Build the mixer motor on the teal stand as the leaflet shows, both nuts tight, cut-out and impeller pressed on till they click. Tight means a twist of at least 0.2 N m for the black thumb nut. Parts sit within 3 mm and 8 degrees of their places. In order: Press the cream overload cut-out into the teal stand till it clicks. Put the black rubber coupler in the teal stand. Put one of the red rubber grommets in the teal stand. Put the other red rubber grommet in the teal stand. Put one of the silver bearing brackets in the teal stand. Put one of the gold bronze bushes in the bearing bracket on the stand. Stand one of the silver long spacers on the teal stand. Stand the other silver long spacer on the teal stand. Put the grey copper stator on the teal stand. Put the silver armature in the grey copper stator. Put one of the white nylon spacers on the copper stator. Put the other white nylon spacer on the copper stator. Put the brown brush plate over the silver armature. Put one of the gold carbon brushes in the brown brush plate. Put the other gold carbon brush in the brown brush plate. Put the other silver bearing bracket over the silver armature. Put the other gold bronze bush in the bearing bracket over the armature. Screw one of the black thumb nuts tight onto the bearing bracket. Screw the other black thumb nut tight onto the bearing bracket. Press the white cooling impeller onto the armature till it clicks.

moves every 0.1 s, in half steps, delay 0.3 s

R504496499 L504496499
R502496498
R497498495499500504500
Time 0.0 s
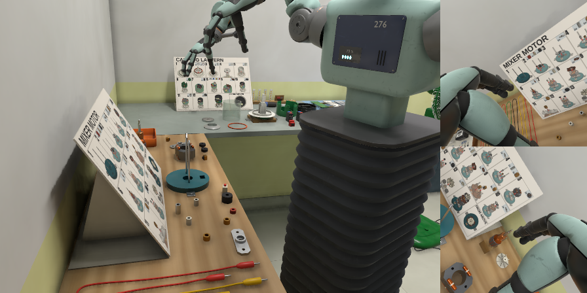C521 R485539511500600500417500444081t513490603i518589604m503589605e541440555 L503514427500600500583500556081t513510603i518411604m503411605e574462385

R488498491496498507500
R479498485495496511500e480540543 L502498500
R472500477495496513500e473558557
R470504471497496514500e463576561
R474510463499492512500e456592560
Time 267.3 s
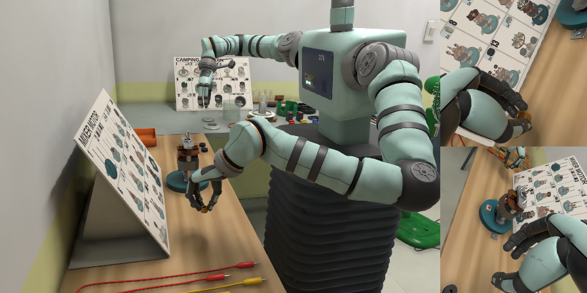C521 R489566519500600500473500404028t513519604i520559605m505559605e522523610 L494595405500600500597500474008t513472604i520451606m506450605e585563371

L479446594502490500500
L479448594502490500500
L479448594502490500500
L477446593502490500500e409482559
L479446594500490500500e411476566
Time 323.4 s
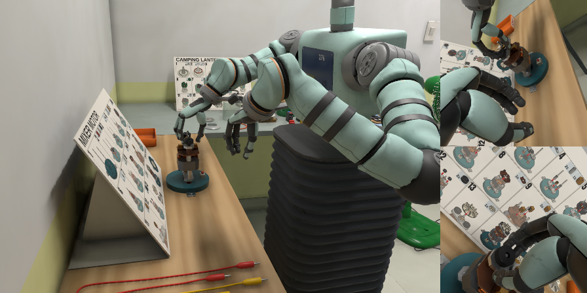C521 R481576457500600500402500478026t513522605i521561606m506559606e501551534 L513567411500600500565500424020t513477604i521444606m506444606e586556367

R536498451
R536498496t508508499
R523496544t502503499
R494496562t500501500
R469498554m498492498
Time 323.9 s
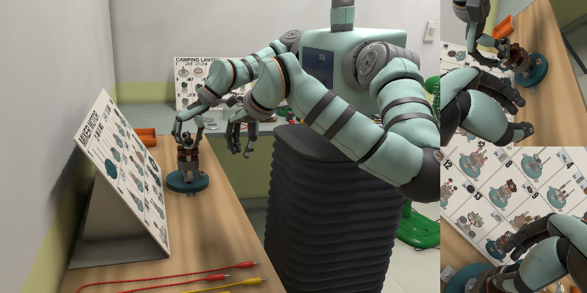C521 R482576449500600500402500478025t512520605i520557605m506557605e502549527 L513567411500600500565500424020t513477604i521444606m506444606e586556367

R469498511
R480496461m500499500
R509498443
R536498451
R536496494t509508499e501502494
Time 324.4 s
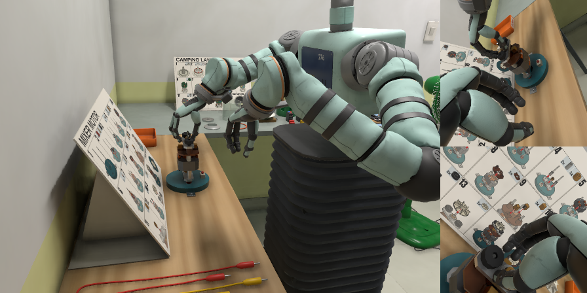C521 R478576456500600500402500478023t512521605i520557605m505557605e500551535 L513566412500600500565500424020t513477604i521444606m506444606e586556367

R523496544t504504499
R494496562t501501500
R471498555m498493498
R469498511m499495499
R480496461m500499500
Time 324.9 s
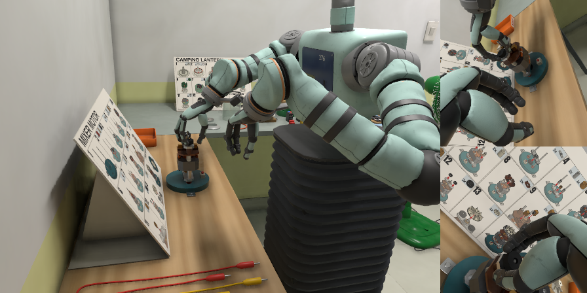C521 R484576452500600500402500478026t513522604i520557605m507564607e501551531 L513567411500600501565500424020t513477604i521444606m506444606e586556367

R509496443
R536498451
R536498494t508508499
R523498544t503503499
R494496564t500501500
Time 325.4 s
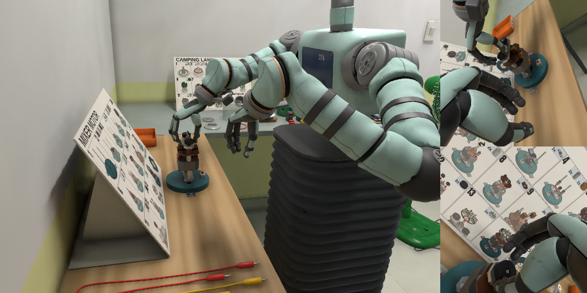C521 R480576450500600500402500478028t509517605i520557605m505557605e501550530 L514566412500600500565500424020t513477604i521444606m506444606e586556367

R469498554m498492498
R469498509
R480496461m500499500
R509498443
R535498453t505503500
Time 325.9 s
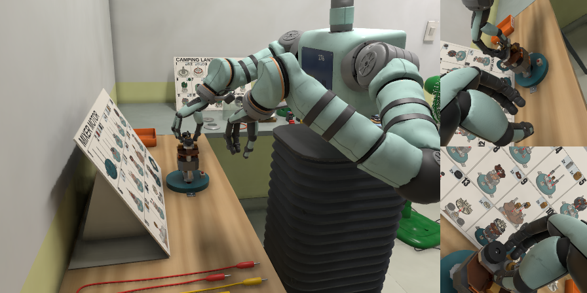C521 R479576458500600500402500478023t513522604i521558605m505557605e500552536 L513566412500600500565500424020t513477604i521444606m506444606e586556367

R536496494t510507500
R523496542
R494496562t501501500
R471498555m499492498
R469498511
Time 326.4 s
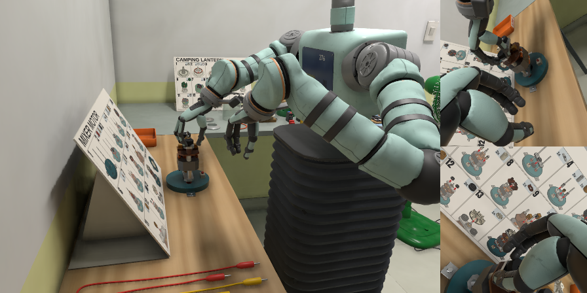C521 R484576450500600500402500478025t513521605i520557605m506560606e502551528 L513567411500600501565500424020t513477604i521444606m506444606e586556367

R480496461m500499500
R509498443
R536498451
R536498494t509508500
R523496542t503504499
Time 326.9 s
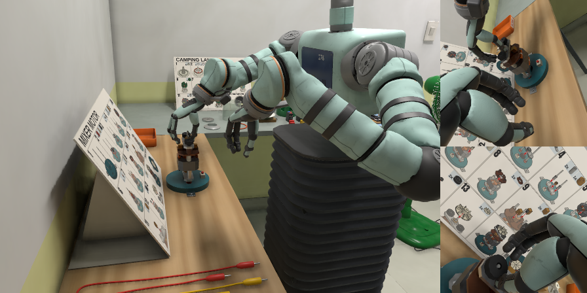C521 R478576453500600500402500478028t505516605i520557605m506557605e501551532 L513566412500600500565500424020t513477604i521444606m506444606e586556367

R494496562t501501499
R471498555t499500500m498493498
R469498511t499499500m499495498
R479496465
R504496466
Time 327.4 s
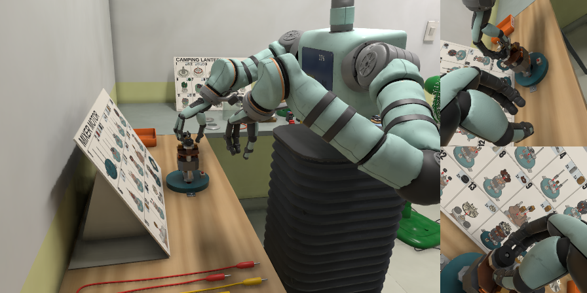C521 R481577457500600500402500478025t513522604i521561606m506559606e502553533 L513567411500600500565500424020t513477604i521444606m506444606e586556367

R525498489e502498492
R520498501t508505500m500501500
Rt506504500
Rt502502500
hold
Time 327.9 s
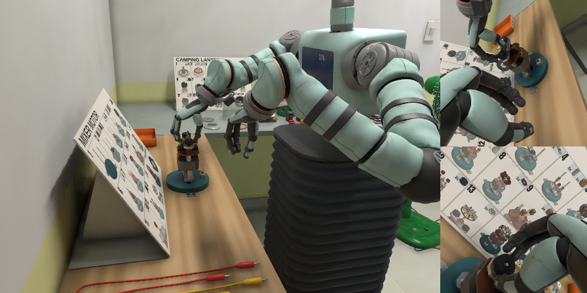C521 R481577453500600500402500478025t510520604i520557605m505557605e501552531 L513567411500600500565500424020t513477604i521444606m506444606e586556367

R500496502t499500500
R486496499
R479498493
R501498478t499504499
R528498469t500509499
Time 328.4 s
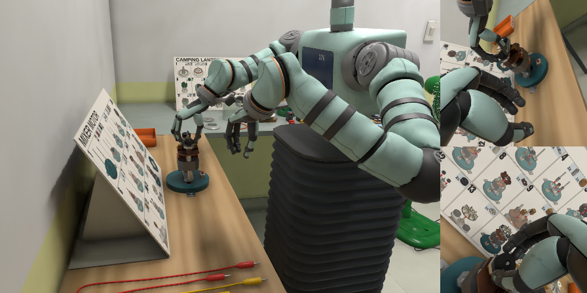C521 R481577453500600500402500478024t514521605i520557605m505557605e501552531 L513566412500600500565500424020t513477604i521444606m506444606e586556367

R534498502t501509499
R525496545t500503500
R496496561t500501500
R472498551t500499500m499493499
R469498509
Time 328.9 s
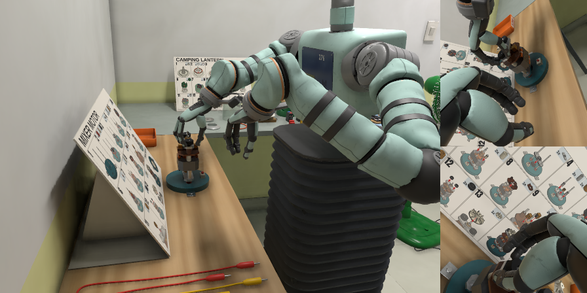C521 R483577451500600500402500478024t513522604i520557605m506561605e502552528 L513567411500600501565500424020t513477604i521444606m506444606e586556367

R482498461t500499500
R509498443
R535498453
R536498494t510508500m500501500
R523496542t504504500
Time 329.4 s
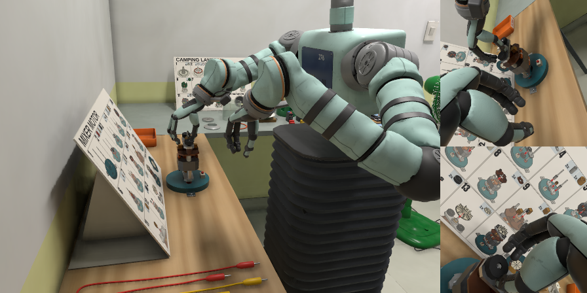C521 R478577453500600500402500478028t504517604i520557605m505557605e501552532 L513566412500600500565500424020t513477604i521444606m506444606e586556367

R494496562t501501500
R471498555m499492499
R469498509
R480496461m500498500
R509496443
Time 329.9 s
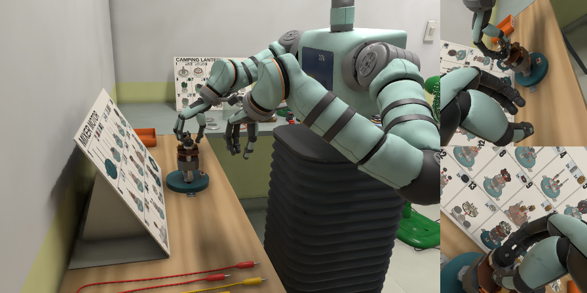C521 R481577457500600500402500478026t513522604i521561606m505559605e502554533 L513567411500600500565500424020t513477604i521444606m506444606e586556367

R536498451m500501500e508490457
R536496494t509508500e492484498
R523496542t503504500e482490541
R494496562t501501500e483498556
R471498555t499500500m499493498
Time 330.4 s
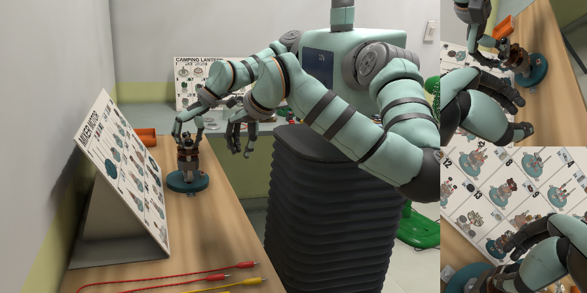C521 R482577449500600500402500478025t512520605i520557605m505557605e502551527 L513567411500600500565500424020t513477604i521444606m506444606e586556367

R469498511m499494499
R482496463i499498500m500498500
R509496443
R536496451t506502500m500501500
R536496494t512507500
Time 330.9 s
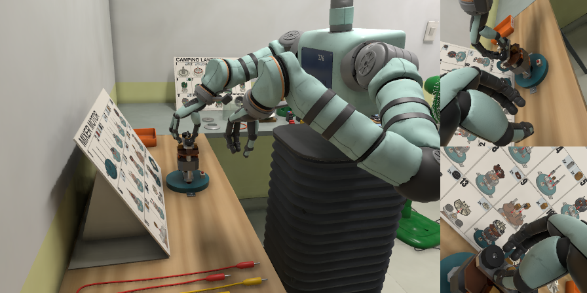C521 R479577458500600500402500478023t513522605i520557605m505557605e499550536 L513566412500600500565500424020t513477604i521444606m506444606e586556367

R524498540t505503500
R494498560t501501500
R469498556t499500500m499492498
R465498517m499492498
R481496465m500498500
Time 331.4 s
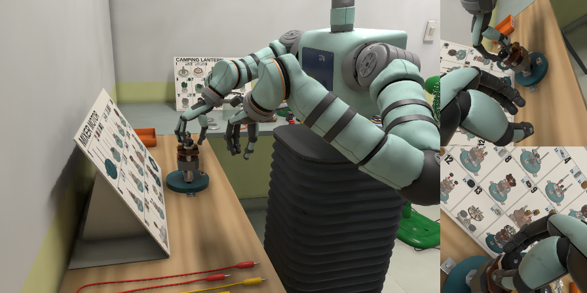C521 R484577452500600500402500478027t514522605i520557605m507564607e500550531 L513567411500600501565501424020t513477604i521444606m506444606e586556367

R509496443
R536496449m500501500
R539498490t512507500m500501500
R524498540t505504500
R494496562t501501500
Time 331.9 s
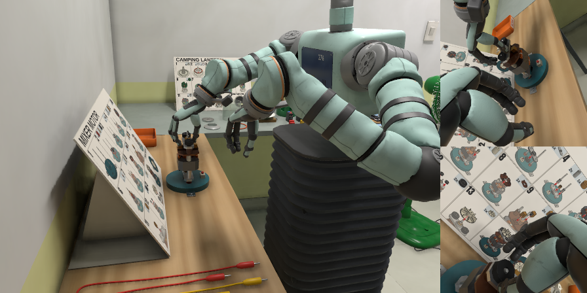C521 R480577451500600500402500478028t506516605i520557605m505556605e500549530 L513566412500600500565500424020t513477604i521444606m506444606e586556367

R468498558m498492498
R466498515m499493498
R479496466m500498500
R504496466
R525496487m500501500
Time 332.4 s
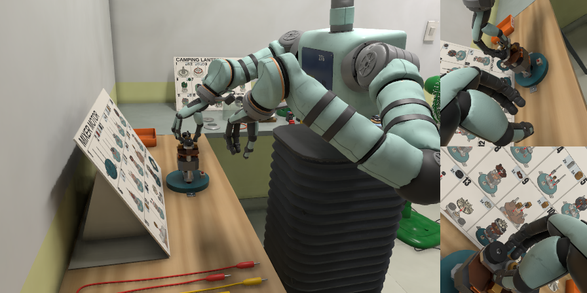C521 R479577458500600500402500478024t513522605i520558606m505558605e500551537 L513566412500600500565500424020t513477604i521444606m506444606e585556367

R521498499t507504500
Rt506504500
Rt501501500
hold
Rt499498500i500503500m500503500
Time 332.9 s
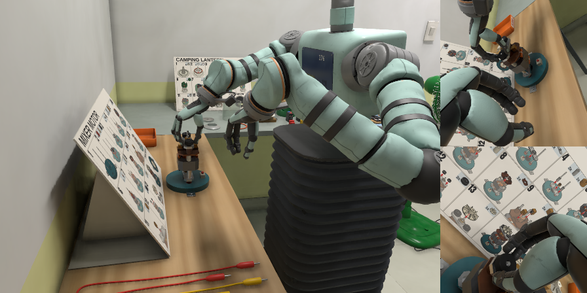C521 R481577453500600500402500478024t513521605i520557605m505557605e500550532 L513567411500600500565500424020t513477604i521444606m506444606e586556367

R502496502496498499500t499497500
R502496502491492494500
R501498506479476485500
R498500508464462477500
R496498509457454474500
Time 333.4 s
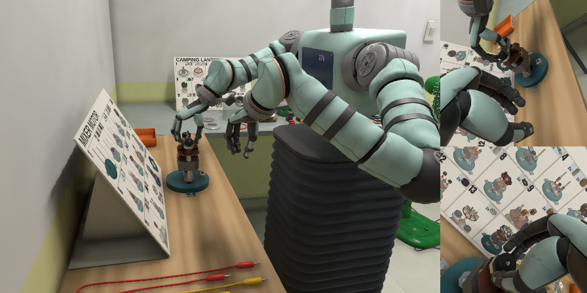C521 R481577453500600499403500478027t513520605i520559605m505559605e500551532 L513567412500600500565500424020t513477604i521444606m506444606e586556367

R496498509455452471500
R496500507453452471500
R495500505453456473500
R495498503462464477500
R497498503473474484500t500505500i500497500m500498500
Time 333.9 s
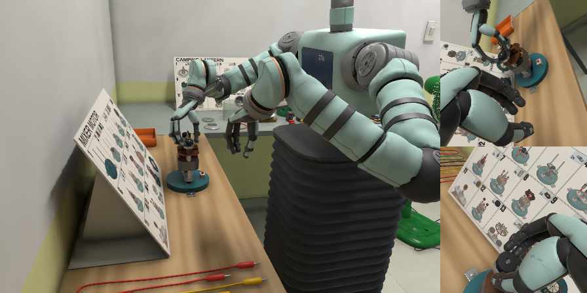C521 R481577454526593473417507444029t513518605i520560605m505560605e502558549 L513566412500600500565500424020t513477604i521444606m506444606e586556367

R499498504485488493500t500507500i500494500m500495500
hold
Rt500501500i500494500m500495500
Rt500502499i500498500m501500500
Rt501514496i499494498m500495498
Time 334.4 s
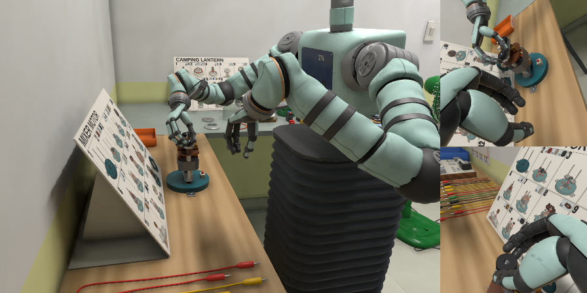C521 R480577454551576459438500422022t513522605i520556606m505557605e506564553 L513567412500600500565500424020t513477604i521444606m506444606e586556367

Rt503526491i498489496m499490496
Rt504533485i498484494m499485493
R502496502500504500500
R502498502500522500500
R503498505500544500500m499485493
R505498505500560500500e527532514
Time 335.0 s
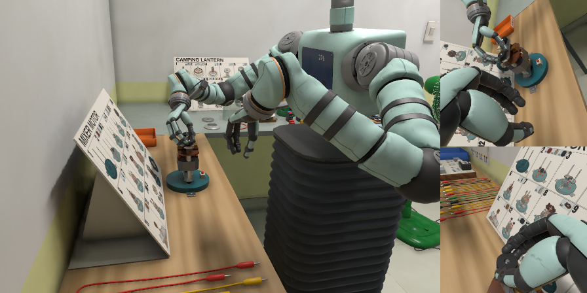C521 R481577454551576459437500422018t512525604i520554605m505556605e506564553 L513566412500600500565500424020t513477604i521444606m506444606e586556367

R507500504500568500500
R506500501500572500500t509530486m498482491
R504502499500572500500
R504502499500570500500
R504502499500564500500t513529487i497490496e542536440
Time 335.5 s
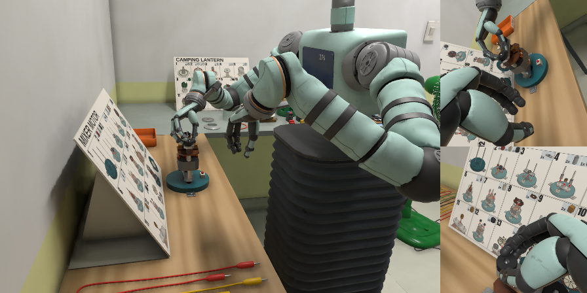C521 R481576454526576440408500461013t507527603i521549604m506556605e512571556 L514566412500600500565500424020t513477604i521444606m506444606e586556367

R502502498500554500500e521514452
R500502498500544500500t511522492i497492497m498487495e502498464
R500502500500528500500t504508498i499498499m499495498
Rt501499500i500501500m500501500
Rt501498500i500502500
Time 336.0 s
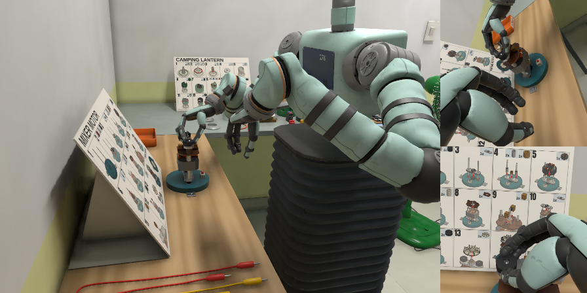C521 R482576454489575435402500517012t506528603i521549604m506556605e521580544 L514566412500600500565500424020t513477604i521444606m506444606e585556367

Rt502498500i500503500m501501499
Rt502498500i501504500m500502499
Rt503494501i501510501m500506500
Rt506494501i501513502m499505500
R500500502t507494501i501515502m499502500
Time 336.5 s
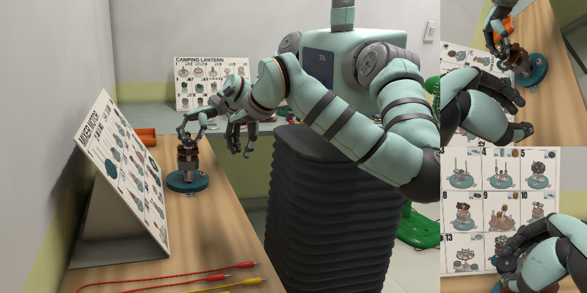C521 R481576454484575436403500525016t504525603i521548604m506558605e522580541 L513566412500600500565500424020t513477604i521444606m506444606e585556367

Rt505498501i498511501m499498500
R502496502500496500500i498502501
R500496502500474500500i498497500e469478538
R498496502500450500500
R495498503500428500500
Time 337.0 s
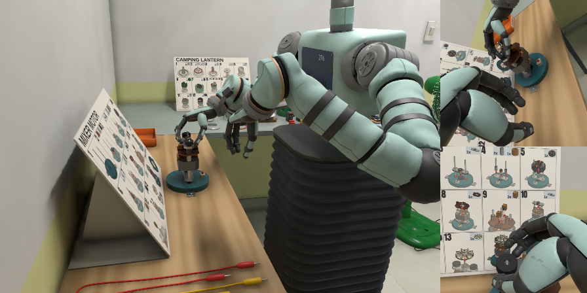C521 R481577454484576437403500525033t512518604i521564605m505561605e522580541 L513567412500600500565500424020t513477604i521444606m506444606e586556367

R495498503500414498500
R493496503498408498500
R494494501498410500500
R492490500496424499500
R494492501496438499500t500503500i500498500m500498500
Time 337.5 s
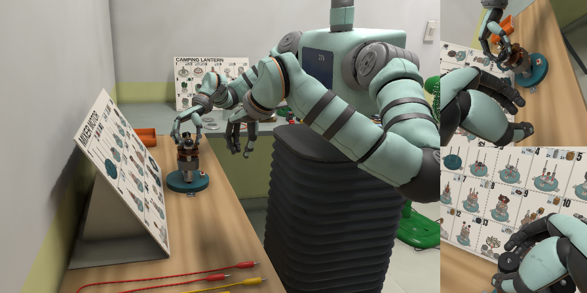C521 R481578454523577440406501466030t512518604i520560605m505560605e510569556 L513566412500600500565500424020t513477604i521444606m506444606e586556367

R498492502496464499500t500505500i500496500m500496500
R500494502498488500500m500496500
R502496502t500505500i500496500m500496500
Rt500499500i500496500m500496500
Ri500496500m500496500
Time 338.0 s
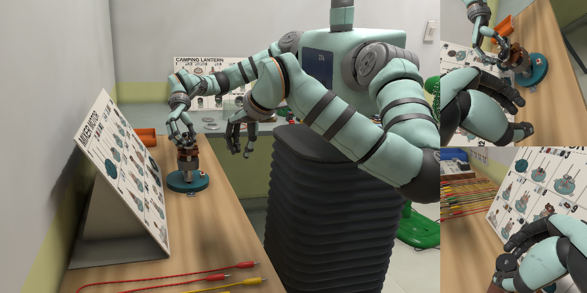C521 R480577454551575459437500422025t512521605i520558605m505558605e501556558 L513567412500600500565500424020t513477604i521444606m506444606e586556367

R502498502500504500500i500496500m500501500
R503498503500524500500t501514497i500497499m500496498
R507498506500544500500t503525492i499491497m500490496e511514523
R508498508500558500500t504531488i498489495m499487494e518526519
R509500506500568500500t504530487i498486495m499484493e524540501
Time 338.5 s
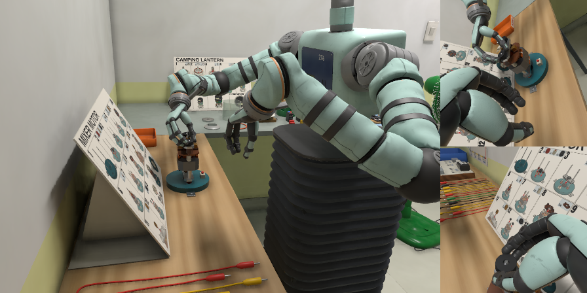C521 R480577454550576457435500424022t512520605i520553605m505555605e501556558 L513567411500600500565500424020t513477604i521444606m506444606e586556367

R507500504500572500500t506528488m498482492e529550480
R503500505500572500500m498480490e534556460
R503502503500568500500t510526489i497490496
R502502500500562498500i497493497m500479489
R502502502500554498500
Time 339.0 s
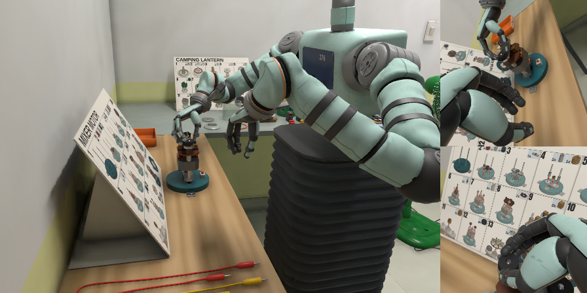C521 R481577454521576438405500468015t508527603i521550604m506557606e507564560 L514566412500600500565500424020t513477604i521444606m506444606e586556367

R501502504502546498500t511520493i498495498m501483493
R499502504502528498500t504507498i500498499m500494497
R499502506t501499500i501500500m499500499
Rt501498500i500502500m499501499
Rt501498500i500503500m499502500
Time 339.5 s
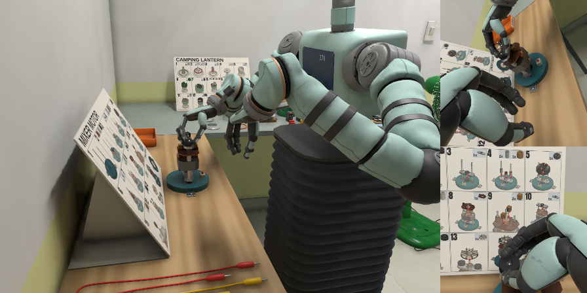C521 R481576453486575435402500521013t505527603i520548604m504559607e517577544 L514567411500600500565500424020t513477604i521444606m506444606e585556367

Rt501498500i500503500m499503500
Rt502496501i500509501m500505500
Rt505495501i501512501m501503499
Rt508495501i500514502m502501499
Rt506497501m502498499
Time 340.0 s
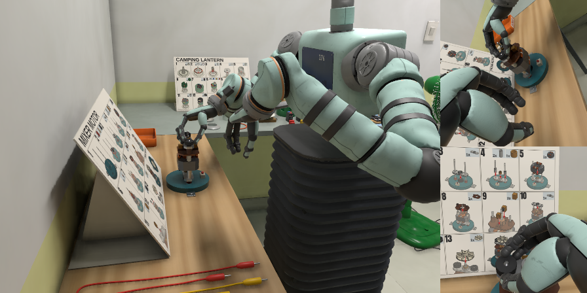C521 R481576454483575436403500526020t505523603i520549603m503561606e518577543 L513566412500600500565500424020t513477604i521444606m506444606e585556367

R502498502500494500500t503499501i499502501m501497500
R500498502500474500500i499498500e471474538
R498498502500450500500
R495498503502428500500
R493498503500414498500m501500500
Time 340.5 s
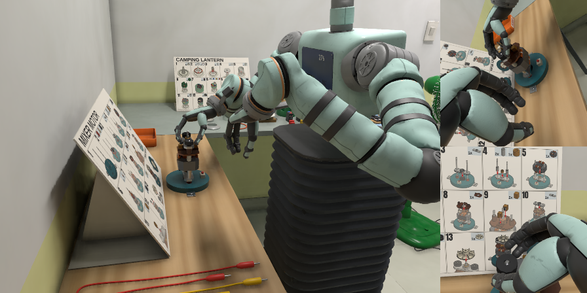C521 R481577454486575436402500521032t512518604i520562605m505561605e518577543 L513567412500600500565500424020t513477604i521444606m506444606e586556367

R493496503498408498500
R493494503498410500500
R492490500498422500500
R492490500496440499500t501504500i500498501
R498492502496464499500t501506500i500496500
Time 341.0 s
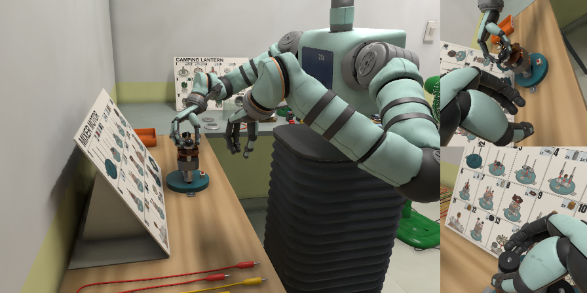C521 R481578454528576442409501458030t512518605i520560605m505561606e505561561 L513566412500600500565500424020t513477604i521444606m506444606e586556367

Ri500495500
Rt500505500i500494500
R502496502t500500499i500495500
Rt500505498i500498499m500497499
Rt502517494i499492497m499491497
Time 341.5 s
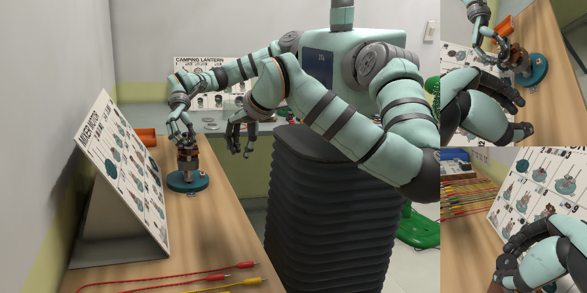C521 R480577454551575459438500422024t513522605i520556605m506561606e500552559 L513567412500600500565500424020t513477604i521444606m506444606e586556367

Rt503529489i498487495m499486495
R502496502500504500500t504531487i498485495m499487495
R502498502500522500500
R503498505502544500500i498485494e507508522
R505500505502560500500
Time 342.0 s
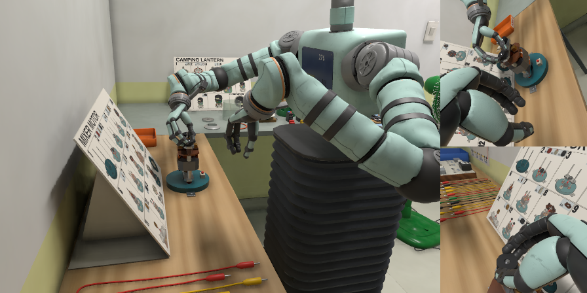C521 R481577454551575459437500422018t512525604i520554605m505556604e500552559 L513566412500600500565500424020t513477604i521444606m506444606e586556367

R507500504500570500500m499486494
R507500504498572500500
R506504499498572500500
R504502499500570500500
R502502498500564500500
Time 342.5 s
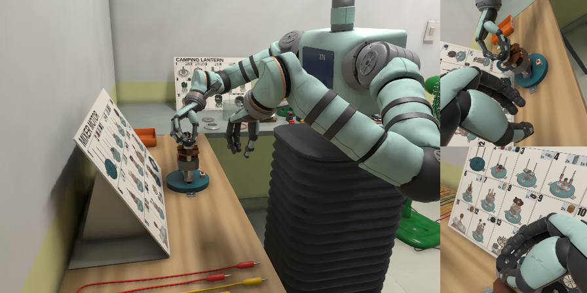C521 R481576455526576440408500461013t507528603i520551604m505556605e502556563 L514566412500600500565500424020t513477604i521444606m506444606e586556367

R502502498500556500500
R500502498500546500500t511519493i498491497m500490496
R498502498500526500500t505505499i499497499m500497499
R498502500500510500500t502498501i500501500m500501500
Rt503497501i500502500m500502500
